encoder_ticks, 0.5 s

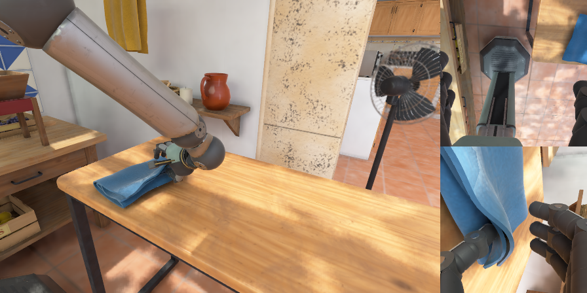R joints 51 71 -100 57 -7 70 40, 477 -478 832, 30 83 -47, 16 44 88, 34, tips 0 -27 145, 23 25 146, 0 25 146, -23 25 147. L joints 150 -8 -122 75 -69 68 -102, 482 -64 1307, 0 0 -100, 0 -100 0, 126, tips 0 76 145, 23 -74 147, 0 -74 147, -23 -74 147. Torso joints 776. Camera 18 -933 1154, 79 47 -39, 52 -86 2
2631,2854,914,2701,1967,2847,2506,34,0,-27,145,23,25,146,0,25,146,-23,25,147,3760,1956,661,2905,1261,2819,890,126,0,76,145,23,-74,147,0,-74,147,-23,-74,147,776

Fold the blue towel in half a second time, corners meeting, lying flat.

2650,2798,906,2608,1956,2886,2513,35,0,-26,145,23,25,146,0,25,146,-23,25,147,3761,1957,662,2906,1261,2818,890,126,0,76,145,23,-74,147,0,-74,147,-23,-74,147,776
